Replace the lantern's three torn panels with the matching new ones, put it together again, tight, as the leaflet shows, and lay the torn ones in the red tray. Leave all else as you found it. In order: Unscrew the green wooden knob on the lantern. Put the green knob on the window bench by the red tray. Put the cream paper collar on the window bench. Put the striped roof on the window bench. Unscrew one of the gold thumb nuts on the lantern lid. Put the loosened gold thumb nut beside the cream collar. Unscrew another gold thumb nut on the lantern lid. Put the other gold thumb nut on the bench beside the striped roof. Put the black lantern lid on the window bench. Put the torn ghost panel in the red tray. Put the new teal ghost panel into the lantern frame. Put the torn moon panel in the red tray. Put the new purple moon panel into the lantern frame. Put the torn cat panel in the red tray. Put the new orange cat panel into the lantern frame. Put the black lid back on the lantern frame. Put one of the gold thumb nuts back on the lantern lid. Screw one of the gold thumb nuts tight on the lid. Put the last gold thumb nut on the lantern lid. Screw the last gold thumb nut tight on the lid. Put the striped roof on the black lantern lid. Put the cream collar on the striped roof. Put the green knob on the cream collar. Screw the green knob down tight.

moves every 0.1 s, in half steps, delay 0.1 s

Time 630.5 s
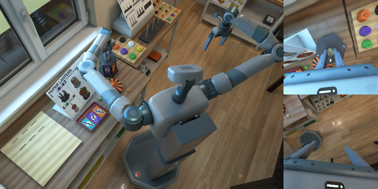C560 R646754497500600500591500542128e711705446 L462830521498600500569502572027e443758438

L503500497
L500502497503500503500
L500504494508500497500
L500504494511500493500
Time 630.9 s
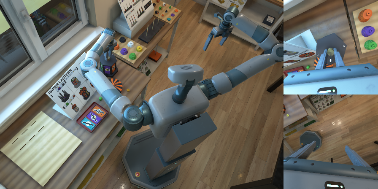C560 R646754497500600500591500542128e711705446 L462830521492600499569507572027e445757440

L500504494508500494500
L498508496501500490500
L497510497495502488500
hold
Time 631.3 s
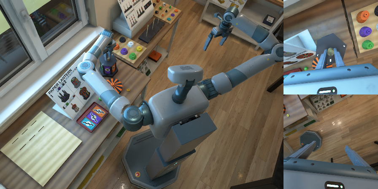C560 R646754497500600500591500542128e711705446 L462831521497600502569500572027e441758437

hold
hold
L500502497500500500500
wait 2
L500504497500500500514
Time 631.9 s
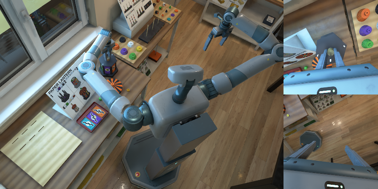C560 R646754497500600500591500542128e711705446 L462831521500600500570500572027e442759437

hold
hold
hold
hold
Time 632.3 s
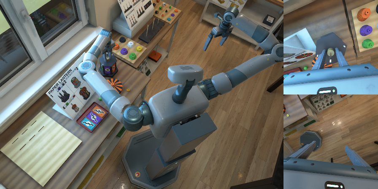C560 R646754497500600500591500542128e711705446 L462832521500600500570500572041e442759437

hold
L497462497
L497426497
L498386499
L504370495
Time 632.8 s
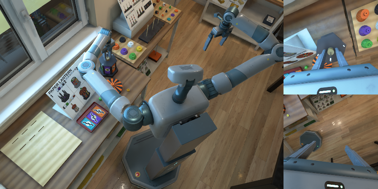C560 R646754497500600500591500542128e711705446 L462828521500600500570500572041e442757437

L517378480500496500500
L532406462500490500500
L553462435498480499500
L571514416498472499500
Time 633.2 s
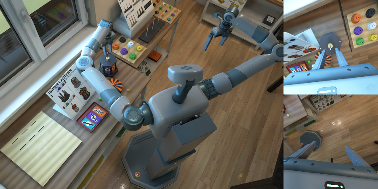C560 R646754497500600500591500542128e711705446 L464809519500600500568500573041e440747436

L579556410498468499500
L582580410498466499500
L579594410498466499500
L581600409498466499500
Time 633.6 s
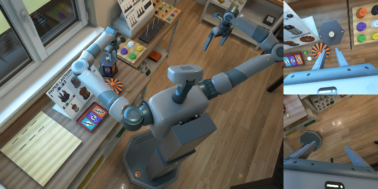C560 R646754497500600500591500542128e711705446 L476814506500600501556500583041e435751431

L578602409498466499500
L577602410498466499500
L575602412498466499500e502562488
L575602412498466499500e506566490
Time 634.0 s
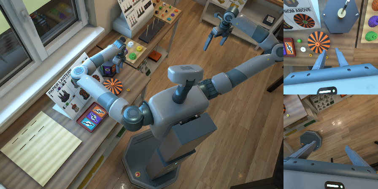C560 R646754497500600500591500542128e711705446 L489830492500600500539500592041e433762428

L575600412501466498500
L576602415501466498500
L561602429501472498500
L544600448498480499500
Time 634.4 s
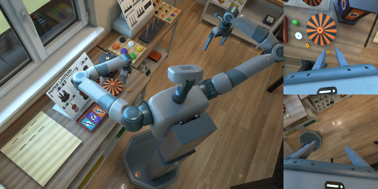C560 R646754497500600500591500542128e711705446 L500847478500600500520500598041e434773426

L523586470
L510566485
L502540494
hold
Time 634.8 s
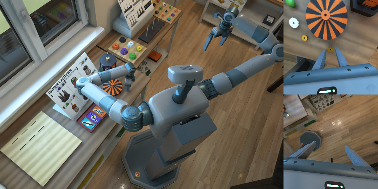C560 R646754497500600500591500542128e711705446 L506862472500600500512500599041e437783424

hold
hold
hold
L498510496
L498520496
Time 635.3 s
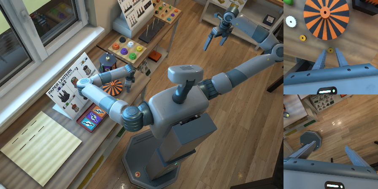C560 R646754497500600500591500542128e711705446 L506864472500600500512500599041e437785424

L498524496
L497520497
hold
hold
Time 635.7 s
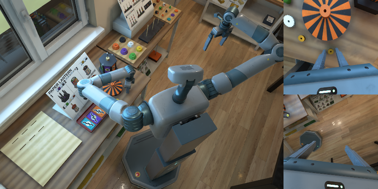C560 R646754497500600500591500542128e711705446 L506868472500600500512500599041e438787423

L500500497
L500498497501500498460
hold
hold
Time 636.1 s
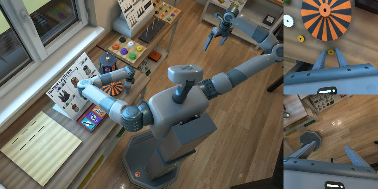C560 R646754497500600500591500542128e711705446 L506869472500600500512500599033e438787423

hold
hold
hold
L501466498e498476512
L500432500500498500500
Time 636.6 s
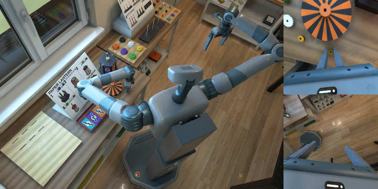C560 R646754497500600500591500542128e711705446 L506868471501600500512500599023e437787422

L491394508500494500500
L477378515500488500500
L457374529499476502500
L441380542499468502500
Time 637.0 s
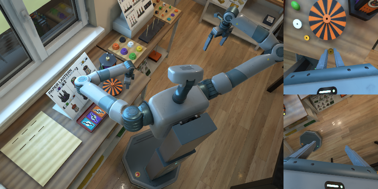C560 R646754497500600500591500542128e711705446 L504853473501600501508499600025e435779424

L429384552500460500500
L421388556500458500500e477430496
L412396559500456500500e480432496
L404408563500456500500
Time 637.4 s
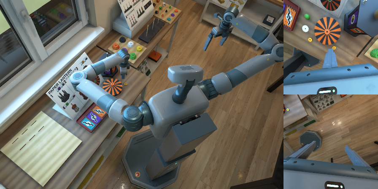C560 R646754497500600500591500542128e711705446 L493834482500600500486500599000e431769424

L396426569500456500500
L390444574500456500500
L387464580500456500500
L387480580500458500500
